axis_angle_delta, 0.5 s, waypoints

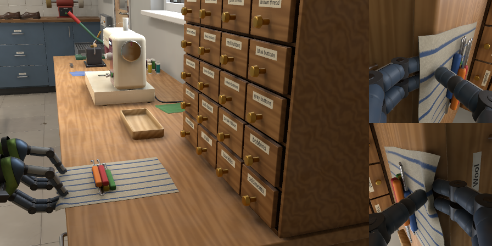R 314 -102 6, 87 0 -50, -50 0 -87, 6, tips 0 -12 146, 12 11 147, -12 11 147. L 313 14 5, 87 0 -50, 50 0 87, 10, tips 0 13 145, 12 -13 147, -12 -13 147. Base. Camera 341 -925 426, 28 91 -31, 96 -30 1

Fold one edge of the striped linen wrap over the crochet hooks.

right position: 0.7 0.0 2.3; rotation: -0.05 1.00 0.00 8.9; gripper: 0.0; thumb: 0.0 0.7 0.0; index: 0.0 -0.7 0.0; middle: 0.0 -0.7 0.0
left position: 0.7 0.0 2.5; rotation: 0.02 1.00 0.00 9.1; gripper: 0.0; thumb: 0.0 -0.9 0.0; index: 0.0 0.9 0.0; middle: 0.0 0.9 0.0
base: 0.0 0.0 0.0
